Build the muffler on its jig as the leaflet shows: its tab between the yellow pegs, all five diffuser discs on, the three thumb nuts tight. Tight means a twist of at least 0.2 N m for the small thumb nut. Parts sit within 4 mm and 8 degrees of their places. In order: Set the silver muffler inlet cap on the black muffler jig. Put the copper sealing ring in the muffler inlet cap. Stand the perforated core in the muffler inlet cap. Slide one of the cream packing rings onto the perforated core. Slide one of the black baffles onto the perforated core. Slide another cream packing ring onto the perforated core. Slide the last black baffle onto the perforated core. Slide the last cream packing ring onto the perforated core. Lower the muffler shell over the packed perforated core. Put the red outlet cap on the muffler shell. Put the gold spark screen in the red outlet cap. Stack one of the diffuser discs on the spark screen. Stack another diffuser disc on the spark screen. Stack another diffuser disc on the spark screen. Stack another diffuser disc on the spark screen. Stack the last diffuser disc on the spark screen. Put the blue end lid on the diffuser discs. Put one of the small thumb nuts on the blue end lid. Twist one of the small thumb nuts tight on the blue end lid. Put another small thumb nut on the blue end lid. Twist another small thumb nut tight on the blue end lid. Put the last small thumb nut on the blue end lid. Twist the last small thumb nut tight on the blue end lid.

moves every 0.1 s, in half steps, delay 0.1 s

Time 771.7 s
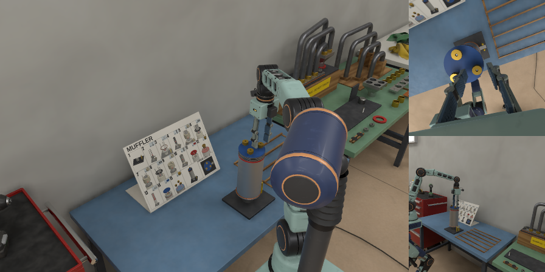C535 R553705546500600500580500560052e562625459

R509440446
R510448426
R511458417
R512468419
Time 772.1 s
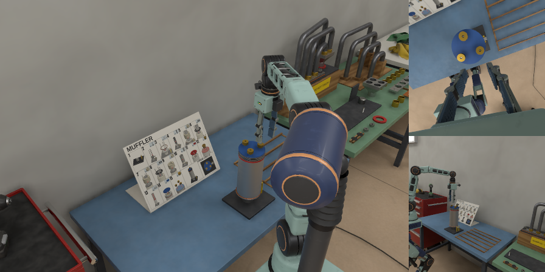C535 R555693533500600501580500560052e563622447

R511474428
R508480443
R505486463
R502492482
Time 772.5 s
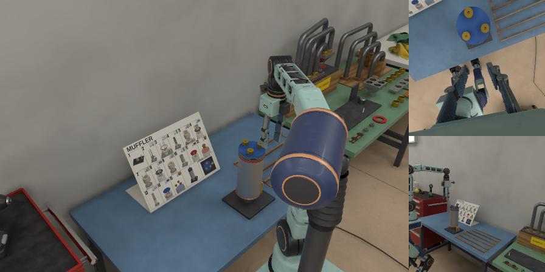C535 R557687519500600501580500560052e566621432

R500498496
hold
hold
hold
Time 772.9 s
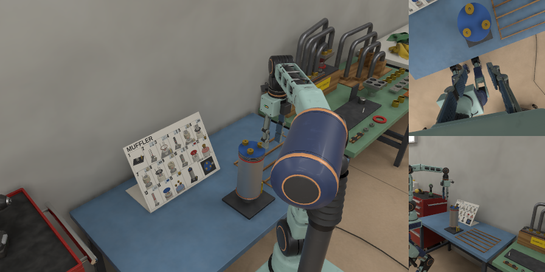C535 R557687517500600500580500560052e566621430

hold
hold
R500502500
hold
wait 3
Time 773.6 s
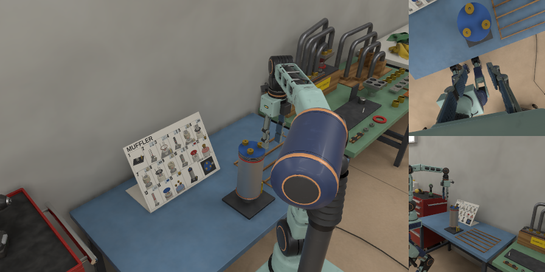C535 R557687517500600500580500560052e566621430

hold
hold
hold
hold
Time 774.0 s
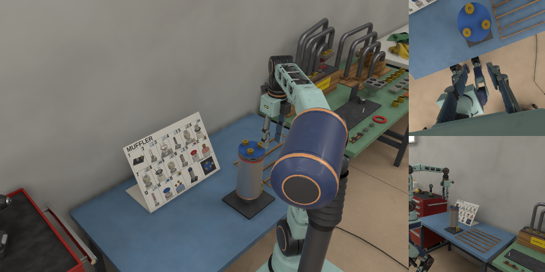C535 R557687517500600500580500560052e566621430

hold
hold
hold
hold
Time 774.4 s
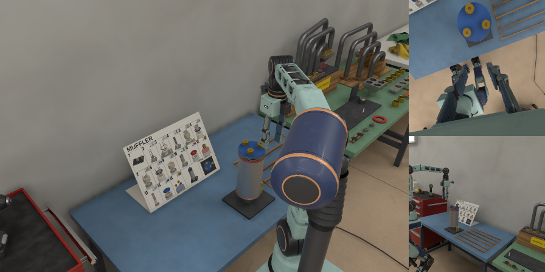C535 R557687517500600500580500560052e566621430

done
